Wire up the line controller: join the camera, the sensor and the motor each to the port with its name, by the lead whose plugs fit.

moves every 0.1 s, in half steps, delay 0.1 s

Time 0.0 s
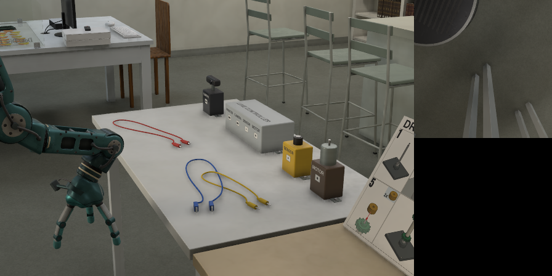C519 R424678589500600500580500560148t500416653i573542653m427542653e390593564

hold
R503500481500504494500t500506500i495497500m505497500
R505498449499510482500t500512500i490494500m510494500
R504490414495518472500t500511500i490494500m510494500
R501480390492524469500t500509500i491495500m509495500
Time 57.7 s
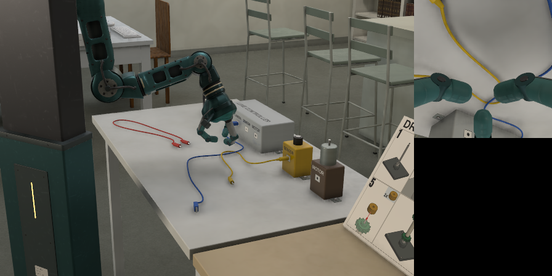C519 R510643663510595530451478585025t500479636i518510637m482510637e431595651

R478514479520564511500
R478512481520564511500
R478514481518566512500
R480514479518566512500
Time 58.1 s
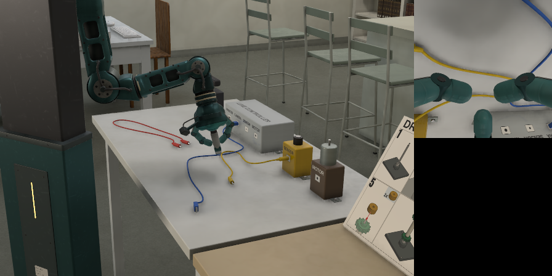C519 R506645659519591537497463593025t500479636i518510637m482510637e429595650

R480516479517564510500
R478514479517564510500
R478512479518564512500
R481512482516564512500
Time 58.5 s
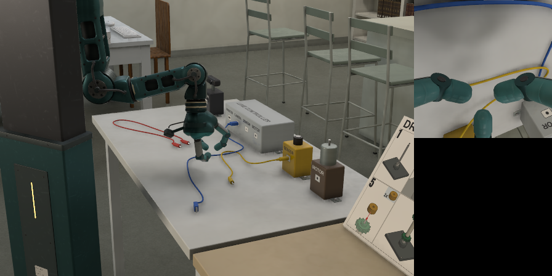C519 R502648655530588537541453578025t500479636i518510637m482510637e426596649

R486518485513558511500
R489528489510538508500
R492534492505518505500
R495524495
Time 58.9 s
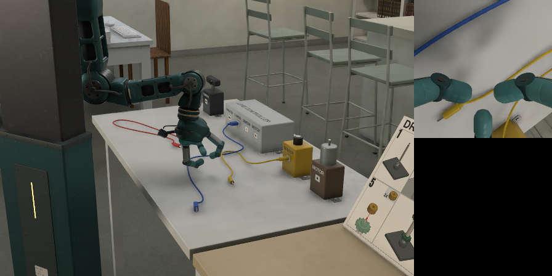C519 R499654652535587533564451559025t500479636i518510637m482510637e424596649

hold
R498500501500500500500
hold
R504500499
R523500494497500503500
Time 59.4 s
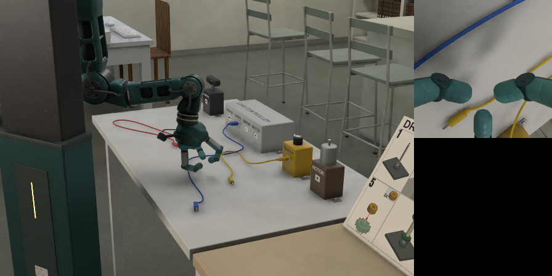C519 R499655652535587533565451559025t500479636i518510637m482510637e424596649

R545500490493500506500
R557504489492500508500
R557508487492502508500
R555508487492502508500
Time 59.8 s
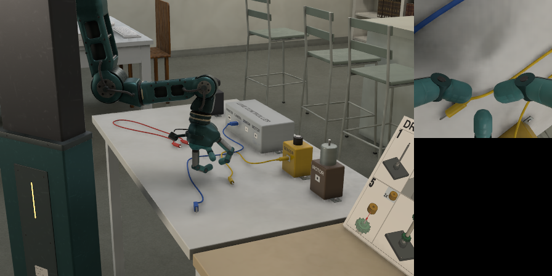C519 R509656649531591529567458561025t500479636i518510637m482510637e437594649

R548510487494500508500
R530518490495500505500
R511526495
R500522500497500503500
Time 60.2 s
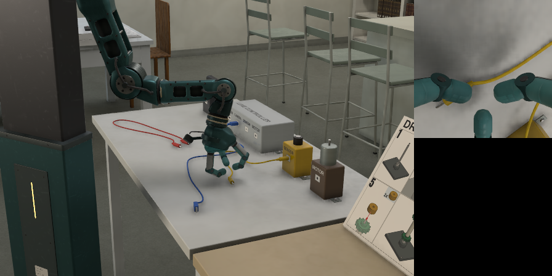C519 R516660647527593526569463562025t500479636i518510637m482510637e447592648

R501512502491500506500
R502512501482500517500
R503518503475500530500
R505520503471500533500
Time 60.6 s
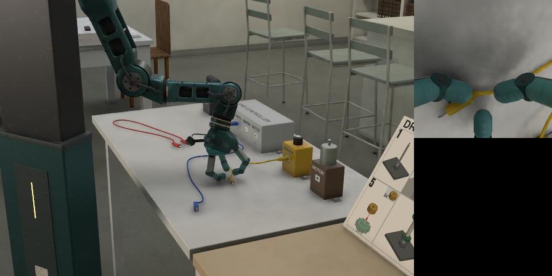C519 R516662647519597517572474564025t500479636i518510637m482510637e451590649

R502520501471500533500t500502500i499499500m501499500
R500514500479500522500t500506500i495497500m505497500
hold
R496502499499500502500i495497500
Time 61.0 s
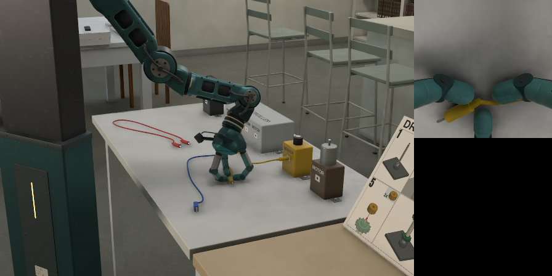C519 R516666647500600501574499567016t500484636i514508636m486508637e468581654

R496502499t500504500i496497500m504497500
Rm504498500
R502500501t500500499i499499499m501499499
Rt500503498i495497497m505497497
